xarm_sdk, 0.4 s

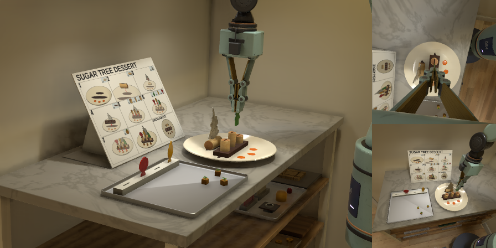R 531 -16 154, 0 2 -100, -91 42 0, 1. Base. Camera 583 1933 608, 6 -96 -26, -100 -7 4
arm.set_servo_cartesian([530.9, -15.8, 154.2, 179.8, 1.0, -115.0])
arm.set_gripper_position(7)
base.move(0.0, 0.0, 0.0)

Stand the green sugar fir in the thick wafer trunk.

arm.set_servo_cartesian([522.8, -33.0, 126.7, 179.8, -0.2, -115.1])
arm.set_gripper_position(0)
base.move(-0.2, 0.0, 0.0)
